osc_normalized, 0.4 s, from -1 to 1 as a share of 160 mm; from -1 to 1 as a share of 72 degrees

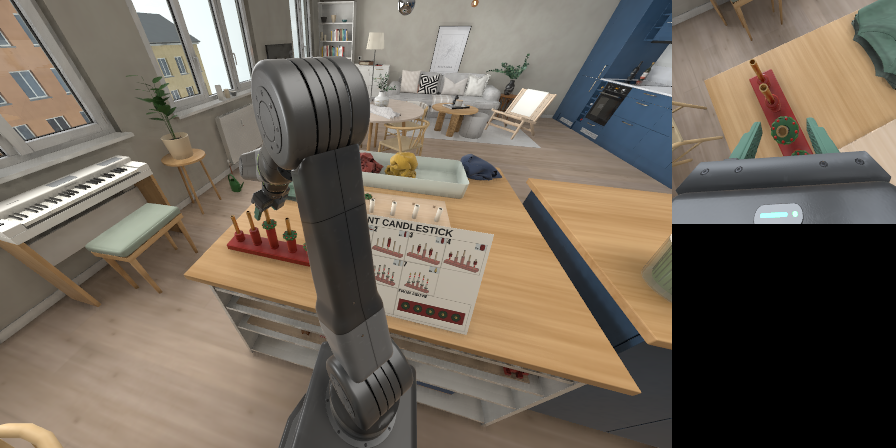R 449 411 203, 18 46 -87, 93 -36 0, 64. Base. Head 15 40. Camera -87 23 666, 74 19 -64, 25 -97 0

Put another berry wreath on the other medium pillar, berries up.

[-0.001, 0.000, 0.108, 0.000, 0.000, 0.000, -0.16, 0.000, 0.000, 0.000, 0.000, 0.000]
